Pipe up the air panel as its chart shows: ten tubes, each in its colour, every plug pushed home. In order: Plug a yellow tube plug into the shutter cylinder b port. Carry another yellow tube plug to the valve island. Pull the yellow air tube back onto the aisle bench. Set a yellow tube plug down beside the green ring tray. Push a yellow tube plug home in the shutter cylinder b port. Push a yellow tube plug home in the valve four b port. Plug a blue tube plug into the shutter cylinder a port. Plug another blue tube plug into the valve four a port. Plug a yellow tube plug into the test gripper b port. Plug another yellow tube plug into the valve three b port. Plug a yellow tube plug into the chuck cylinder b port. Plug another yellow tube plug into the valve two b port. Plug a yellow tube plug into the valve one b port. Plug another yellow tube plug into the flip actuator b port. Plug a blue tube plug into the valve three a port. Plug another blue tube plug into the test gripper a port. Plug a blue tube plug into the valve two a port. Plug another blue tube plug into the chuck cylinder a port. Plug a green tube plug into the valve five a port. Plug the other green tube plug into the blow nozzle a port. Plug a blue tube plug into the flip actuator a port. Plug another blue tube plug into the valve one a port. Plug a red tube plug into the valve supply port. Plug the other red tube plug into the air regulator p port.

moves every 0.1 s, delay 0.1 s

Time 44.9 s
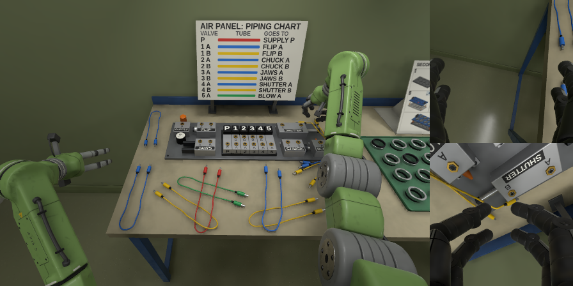C546 R597627408512592537418488557022t518481646i518519646m482519646r482481647e571597313 L399630359487563576598498519126t518574647i518426647m482426647r482574647e444630255 E500546

R509494490506515507500
R510494490505516507500
R510494491505515507500
R510494491505515507500
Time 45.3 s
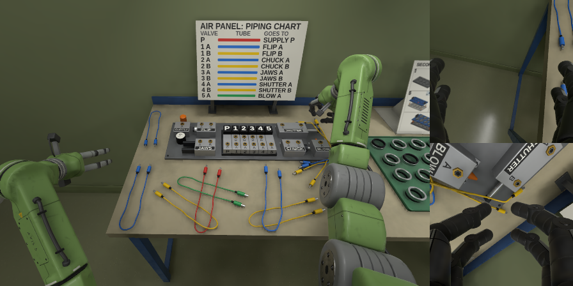C546 R601624404512590542437474573022t518481646i518519646m482519646r482481647e573601308 L399630359487563576598498519126t518574647i518426647m482426647r482574647e444630255 E500546

R511494491506515508500
R511495491506515508500
R511496491505514508500
R511496492505514508500
